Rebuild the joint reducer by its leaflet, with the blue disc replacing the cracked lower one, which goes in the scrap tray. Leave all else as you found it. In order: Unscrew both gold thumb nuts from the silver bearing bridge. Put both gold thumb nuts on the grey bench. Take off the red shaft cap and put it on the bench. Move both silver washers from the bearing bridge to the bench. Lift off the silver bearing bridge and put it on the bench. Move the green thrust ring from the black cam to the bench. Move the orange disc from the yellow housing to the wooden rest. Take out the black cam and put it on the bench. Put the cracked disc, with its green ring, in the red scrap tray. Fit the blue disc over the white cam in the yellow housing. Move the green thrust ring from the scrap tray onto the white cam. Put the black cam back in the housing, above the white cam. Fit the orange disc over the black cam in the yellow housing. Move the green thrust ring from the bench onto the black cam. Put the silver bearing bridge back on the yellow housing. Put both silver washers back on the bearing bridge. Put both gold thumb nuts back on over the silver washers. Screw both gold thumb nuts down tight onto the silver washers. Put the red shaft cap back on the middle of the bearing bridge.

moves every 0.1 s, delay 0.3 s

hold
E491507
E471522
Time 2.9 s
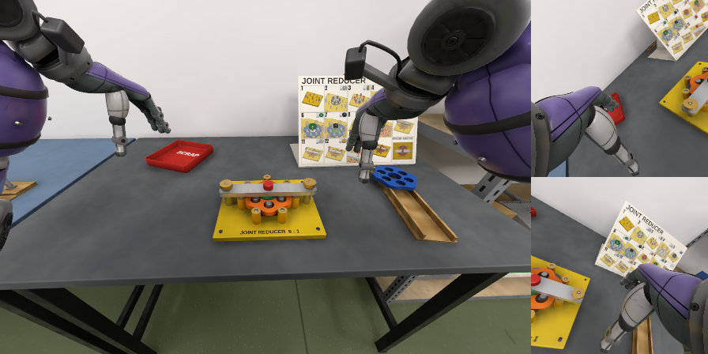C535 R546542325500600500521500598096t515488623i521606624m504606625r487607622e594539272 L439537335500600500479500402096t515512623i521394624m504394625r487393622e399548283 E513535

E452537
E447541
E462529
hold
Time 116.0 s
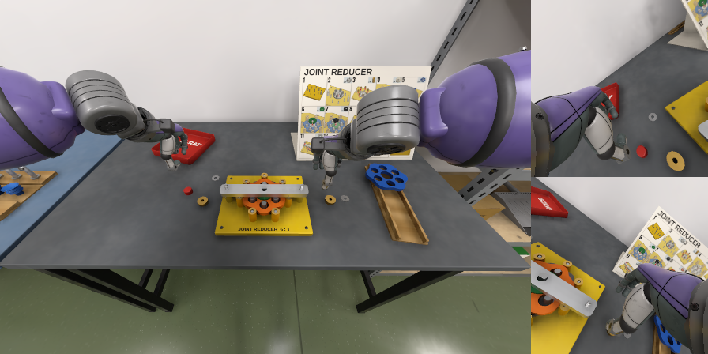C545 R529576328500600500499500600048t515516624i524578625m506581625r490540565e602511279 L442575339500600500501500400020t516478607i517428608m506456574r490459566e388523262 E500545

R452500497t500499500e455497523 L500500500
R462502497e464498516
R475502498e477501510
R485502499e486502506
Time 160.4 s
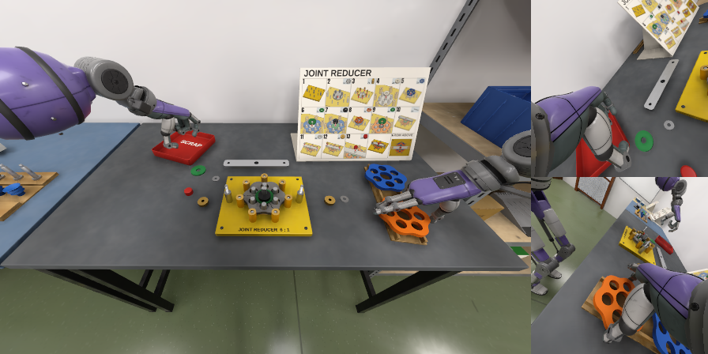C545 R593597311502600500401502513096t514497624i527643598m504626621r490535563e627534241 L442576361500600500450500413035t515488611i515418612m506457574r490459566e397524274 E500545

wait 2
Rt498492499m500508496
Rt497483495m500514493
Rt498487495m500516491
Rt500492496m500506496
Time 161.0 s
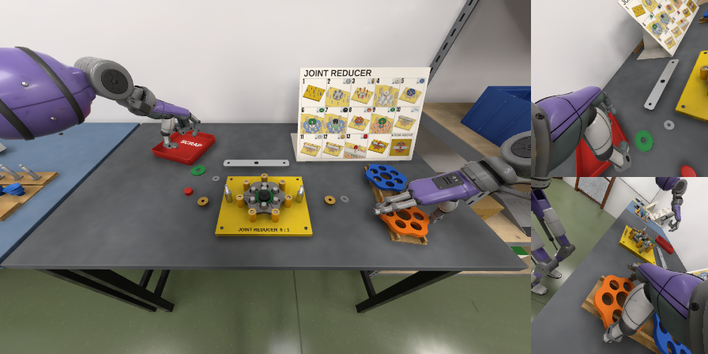C545 R593597311502600500401502513096t514496624i527643598m504627620r490535563e627534241 L442576361500600500450500413035t515488611i515418612m506457574r490459566e397524274 E500545

Rt502504502m500496502
Rt503508504m500493504
Rt502508504m500494504
Rt501505502m500497502
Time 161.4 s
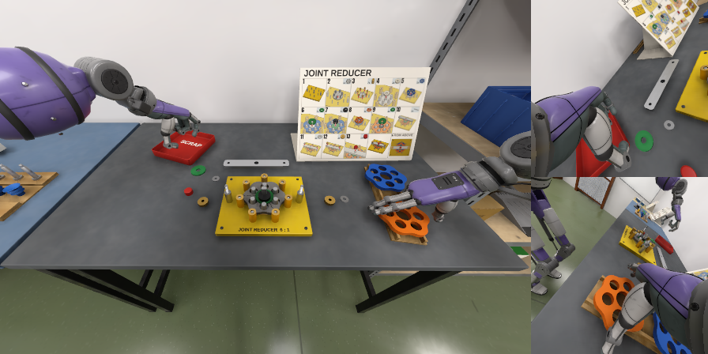C545 R593597311502600500401502513096t512483620i527643598m504639614r490535563e627534241 L442576361500600500450500413035t515488611i515418612m506457574r490459566e397524274 E500545

Rt501503501
hold
hold
R500498500
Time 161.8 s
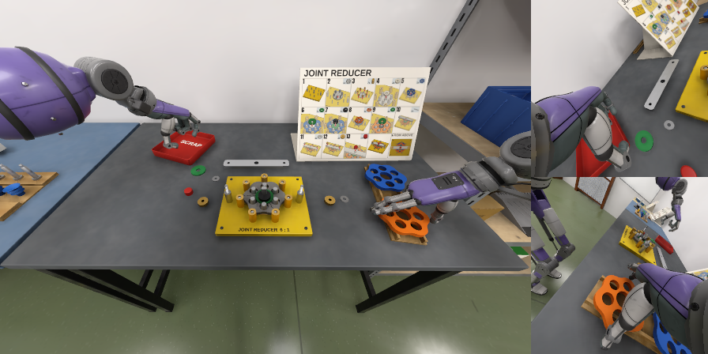C545 R593597311502600500401502513096t515492624i527643598m504633618r490535563e627534241 L442576361500600500450500413035t515488611i515418612m506457574r490459566e397524274 E500545

R500495499
R500490499
R500484500
R500476500
R501471500
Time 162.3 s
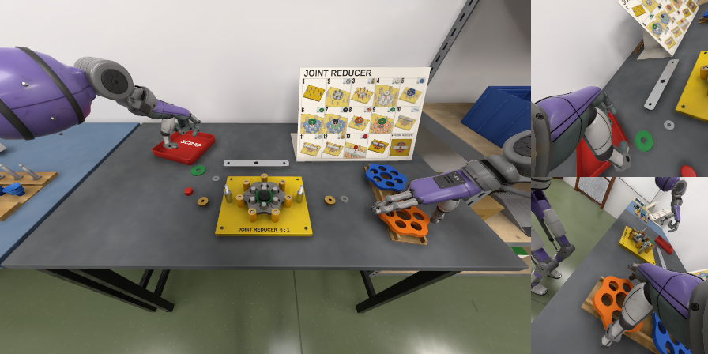C545 R593595311502600500401502513096t515493624i527643598m504633618r490535563e627533241 L442576361500600500450500413035t515488611i515418612m506457574r490459566e397524274 E500545

R501476500
R500485500
R499492500
hold
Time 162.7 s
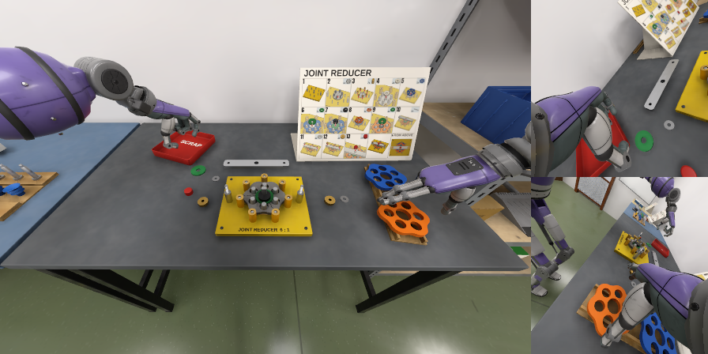C545 R594585311502600500401502513096t515493624i527643598m504633618r490535563e628532240 L442575361500600500450500413035t515488611i515418612m506457574r490459566e397524274 E500545

R500500500
hold
hold
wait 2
Lt500500501i499499502
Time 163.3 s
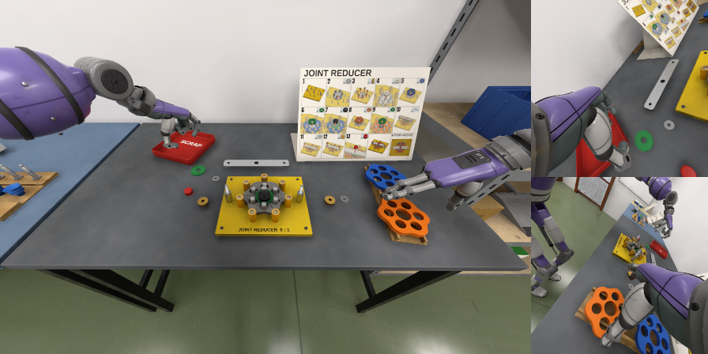C545 R593583311502600500401502513096t515493624i527643598m504633618r490535563e628532240 L442576361500600500450500413035t515488611i515418612m506457574r490459566e397524274 E500545

Lt501504507i499494508
Lt503512512i499485512
Lt501519511i500480509
Lt499519506i501485504
Lt500513501i501492500
Lt499506499
hold
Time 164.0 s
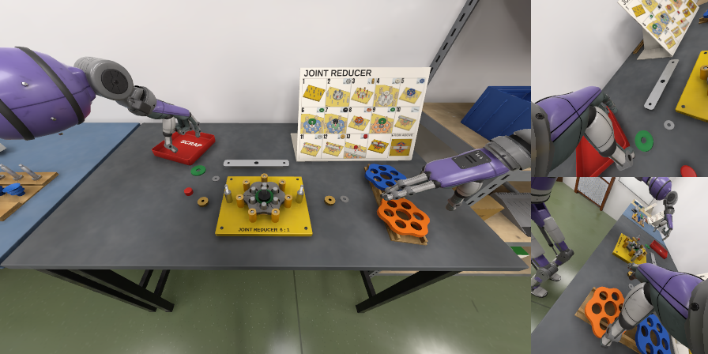C545 R593583311502600500401502513096t515493624i527643598m504633618r490535563e628532240 L442576361500600500450500413061t517503623i514399624m506457574r490459566e397524274 E500545

hold
L506500497t499493502i500505502
L512500492t500487502i500511502
L522501486t500485501i500511501
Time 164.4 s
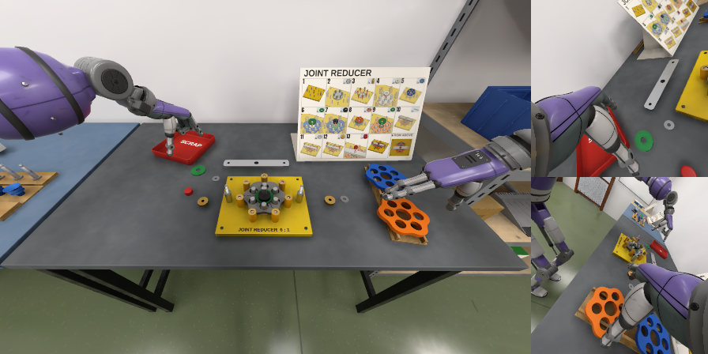C545 R593583311502600500401502513096t515493624i527643598m504633618r490535563e628532240 L442576361500600500450500413072t515513623i515394624m506457574r490459566e397524274 E500545

L530502480i500512500
L539503474i500510500
L546502471i500512500e505492505
L547501471t500499498i500512500
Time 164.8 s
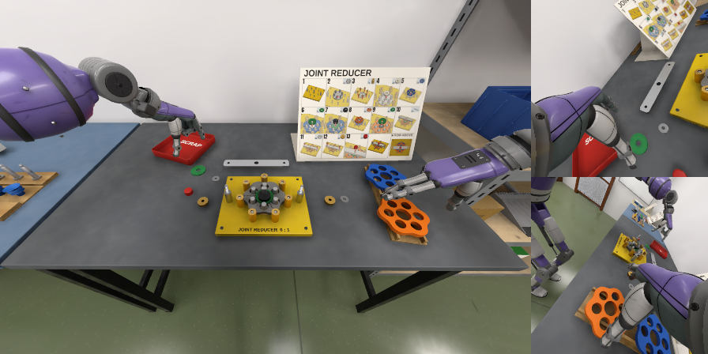C545 R593583311502600500401502513096t515493624i527643598m504633618r490535563e628532240 L448576357500600500450500413054t515500624i515406626m506457574r490459566e396523273 E500545

L547501471t500493500i500505500
L547502472t500488500i500505500
L549502471t500498500i500501500
L549502470t500498500i501507500m500500499r500500499e525493519
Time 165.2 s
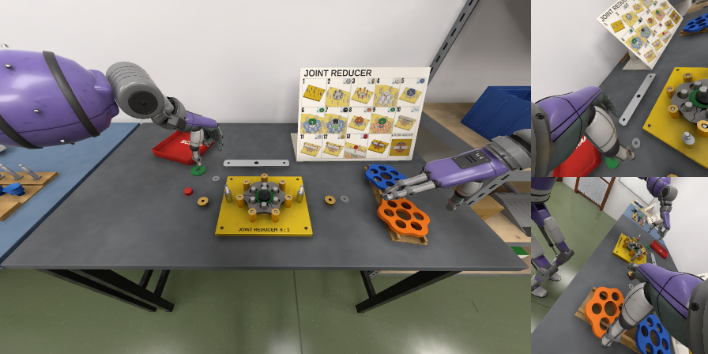C545 R593583311502600500401502513096t515493624i527643598m504633618r490535563e627532240 L468577345500600500450500413042t515495624i515420625m506457574r490459566e399521276 E500545

L547502471500500500500i500501500m500500501r500501500
L539503476t500496500
L529505482t500496500m500500501r500500501
L518506489t500499500i500500499
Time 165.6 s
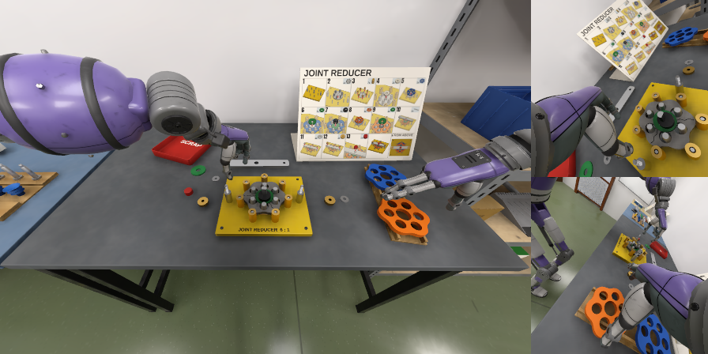C545 R593583311502600500401502513096t515493624i527643598m504633618r490535563e628532240 L489577332500600500450500413033t515489625i515425626m506457573r490459565e409519284 E500545

L510505494t500496499i500505499m500500499r500499500
Lt500498500i499500500
L501501499t500496499i500502500
Lt500499500i500498500
